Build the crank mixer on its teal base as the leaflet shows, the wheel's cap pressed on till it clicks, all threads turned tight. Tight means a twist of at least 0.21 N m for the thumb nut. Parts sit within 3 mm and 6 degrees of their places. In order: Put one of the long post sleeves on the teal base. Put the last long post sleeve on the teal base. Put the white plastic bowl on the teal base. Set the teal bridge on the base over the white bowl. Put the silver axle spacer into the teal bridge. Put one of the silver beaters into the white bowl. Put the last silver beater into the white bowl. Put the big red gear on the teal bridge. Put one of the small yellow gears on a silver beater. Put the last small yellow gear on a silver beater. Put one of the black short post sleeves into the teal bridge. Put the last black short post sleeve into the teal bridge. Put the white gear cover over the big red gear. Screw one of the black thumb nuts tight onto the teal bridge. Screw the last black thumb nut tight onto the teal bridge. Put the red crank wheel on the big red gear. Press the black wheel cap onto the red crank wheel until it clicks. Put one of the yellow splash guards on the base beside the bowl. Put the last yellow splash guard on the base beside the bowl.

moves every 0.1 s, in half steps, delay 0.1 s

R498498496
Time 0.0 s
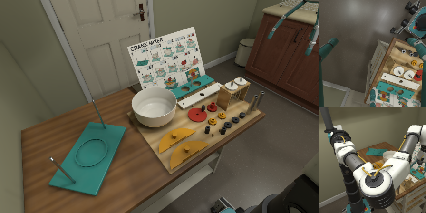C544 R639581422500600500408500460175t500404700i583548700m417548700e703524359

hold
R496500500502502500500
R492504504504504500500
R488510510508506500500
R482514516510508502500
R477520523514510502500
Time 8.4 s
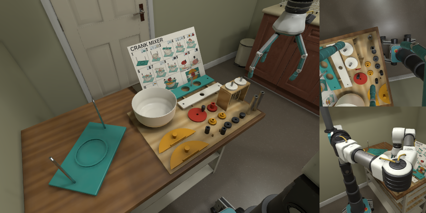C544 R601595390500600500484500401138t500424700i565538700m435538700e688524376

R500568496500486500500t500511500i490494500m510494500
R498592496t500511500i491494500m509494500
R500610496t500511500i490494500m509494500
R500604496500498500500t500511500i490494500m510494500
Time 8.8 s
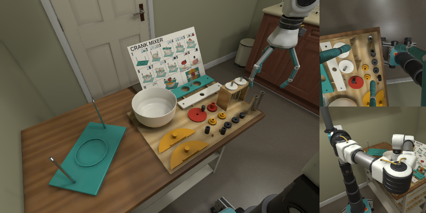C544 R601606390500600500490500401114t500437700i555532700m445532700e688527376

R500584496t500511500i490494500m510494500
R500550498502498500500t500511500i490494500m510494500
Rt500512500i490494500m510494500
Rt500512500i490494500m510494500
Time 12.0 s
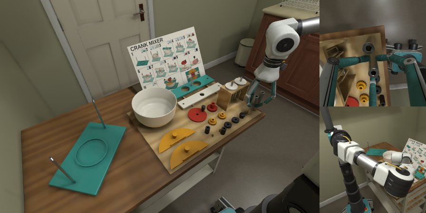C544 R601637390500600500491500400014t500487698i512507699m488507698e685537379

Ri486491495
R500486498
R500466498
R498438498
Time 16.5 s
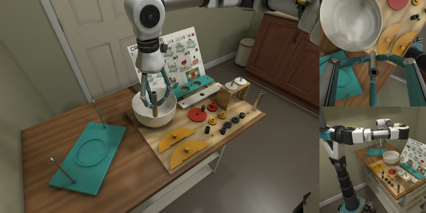C544 R488601363501600500547499412014t500487699i512507699m489507699e565527399

R369446527502518502500
R371448527502516502500
R371448527500516502500
R371446527502516502500
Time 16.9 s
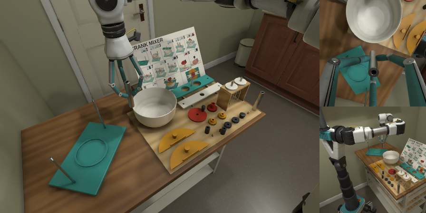C544 R468593368501600500539499408014t500487699i512507699m489507699e552524396

R373446527502518502500
R379450525502516502500i485492494m512494496
R391456523502516502500
R416476516
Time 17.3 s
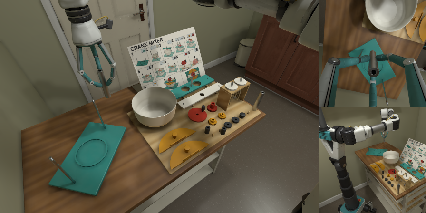C544 R447585373501600499530499404014t500487699i512507699m489507699e534520387

R446496509502508502500
R476508505
hold
R500500500502500502500
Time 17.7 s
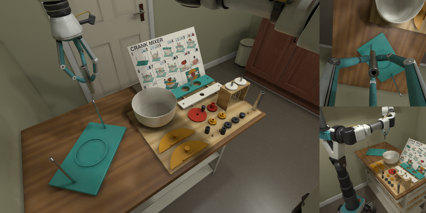C544 R435583376501600500524499403014t500487699i512507699m488507699e524519380

hold
hold
hold
R496504492
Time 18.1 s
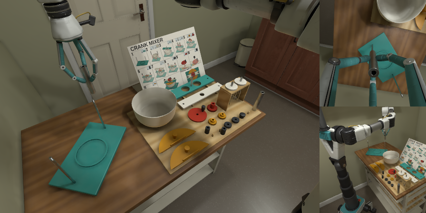C544 R435584376500600500524500403014t500487699i512507699m488507699e524519380

R490510488498500500500
R486516486t501508497i484492493
R486514486
R492508490
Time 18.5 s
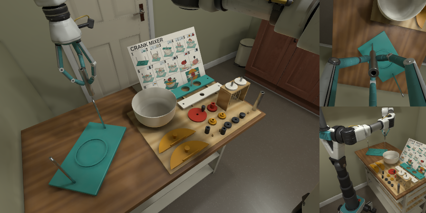C544 R433586375500600499524499403014t500487699i512507699m488507699e523520379

R498502494500500500500
R500498496
hold
hold
hold
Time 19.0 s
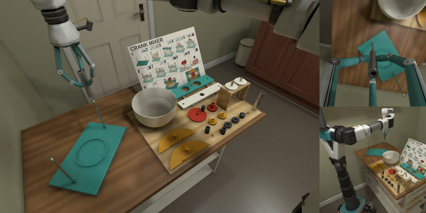C544 R432587375500600499524499403014t500487699i511507699m488507699e521521378

R502500496
R504504498498500502500
R504508498496500502500t501508498i486491494m514495495
R504510498
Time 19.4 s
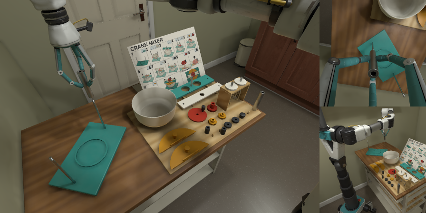C544 R432587375500600499524499403014t500487699i511507699m488507699e521521378

R504512498498500502500
R502512496
R502512496
R502512496
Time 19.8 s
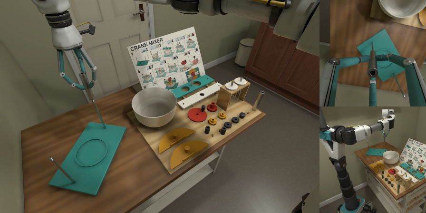C544 R432590375499600497524498403014t500487699i512507699m488507699e523522379

R502510496
R502506496
hold
hold
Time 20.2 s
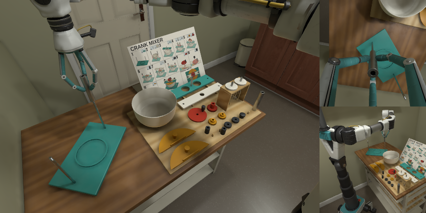C544 R432592375499600497524498403014t500487699i512507699m488507699e523524379

hold
R502518498
R502542498
R502570498
R500584498
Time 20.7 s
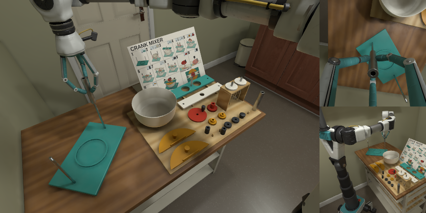C544 R432596374499600497525497403014t500487699i512507698m489507699e523526379

R502600498
R500602498
R502592496
R502592496t501508497m512496496
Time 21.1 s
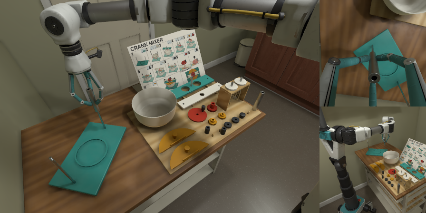C544 R432612375499600497524497403014t500487699i512507699m489507699e522532379

R502592496
R502592498
R502580498
R502566498t501506498i488494496m509497497
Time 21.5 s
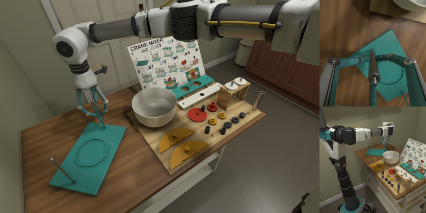C544 R432628375499600497524497403014t500487699i512507698m489507699e522540377

R502542496t500502500i496498499m503499499
R502522496t500499500i501500500m499500500
R502506496t500499500i501500500m499501500
Rt500498500i502501500m499501500
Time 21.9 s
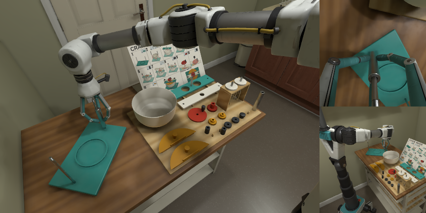C544 R432635375499600497524497403017t500486699i514508699m487507699e521545375

Rt500498500m498501500
Rt500494500i505503500m495503500
Rt500493500m495503500
Rm496503500
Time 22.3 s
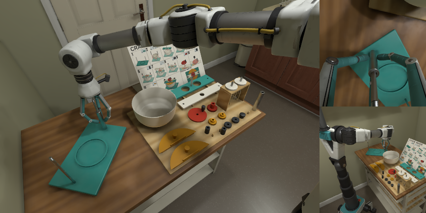C544 R432635375499600497524498403025t500481699i517510699m484509699e521545375

Rm498502500
R502482498i501500500
R502458498
R502422498
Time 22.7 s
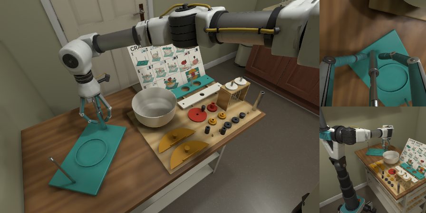C544 R432634375499600497524498403032t500478699i519511699m481512699e521545376

R502390496
R500366496
R500356496
R508366498
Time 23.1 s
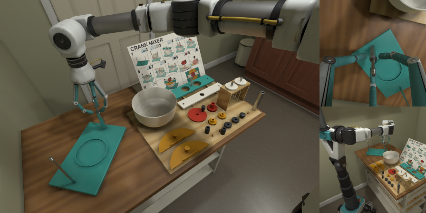C544 R432617375499600497524498403032t500478699i520511699m481512699e523537378

R520390500e512446516
R548426503e539460533
R582462508500502498500e573482552
R612488513500504500500e602496568
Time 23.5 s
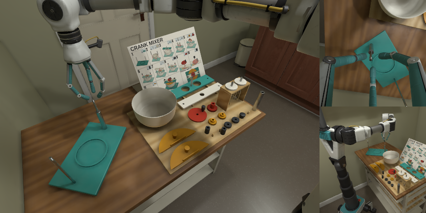C544 R436600375499600498524498403032t500477699i520511699m481512699e525527381

R632504515
R640508517500504498500
R644510515500504498500
R642510515500504498500
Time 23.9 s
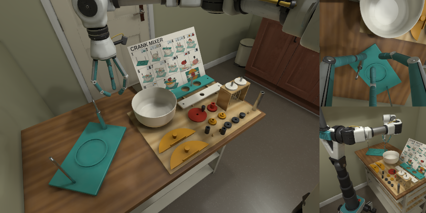C544 R461600378498600498522499402032t500477699i520511699m481512699e550527395

R642510515500504498500
R642508515500504498500
R642508515500504498500
R642508515500504498500
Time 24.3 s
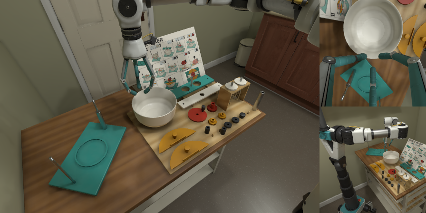C544 R481602381498600499520499402032t500477699i520511699m481512699e567528400

R644508515
R644508517500504498500
R642508517500504498500
R642508517500504498500
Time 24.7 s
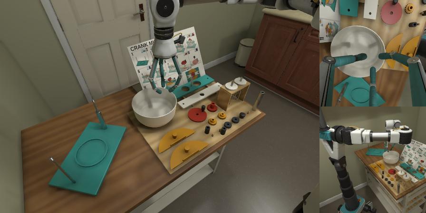C544 R508604384498600499517500402032t500477699i520511699m481512699e597528400

R642510515500504498500
R642508515500504498500
R642508515500504498500
R642508515500504498500
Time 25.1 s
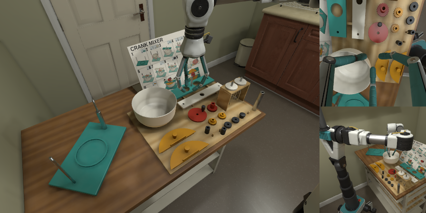C544 R529606386498600499515500401032t500477699i520511699m481512699e615526396

R642508515500504498500e640486427
R642510515500504498500e636488415
R640508517500504498500e628488407
R642510517500504498500e624486397
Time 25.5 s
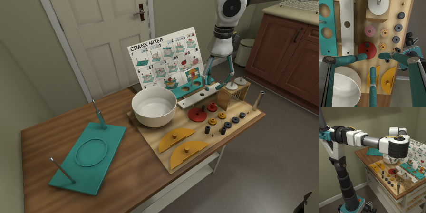C544 R556608389499600499513500401032t500477699i520511699m481512699e644523380

R642508517500504498500
R642508515
R642508515500504500500e593482382
R642510517502504500500e581482382
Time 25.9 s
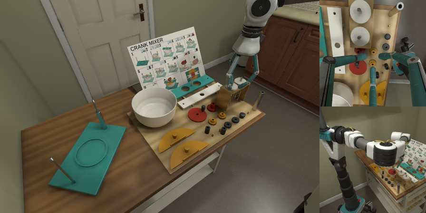C544 R577610392499600499511499401032t500477699i520511699m481512699e658521366

R642510517502504500500e569488384
R636514517502504498500e556490397
R624522515500504498500e544496411
R598534512e529504437
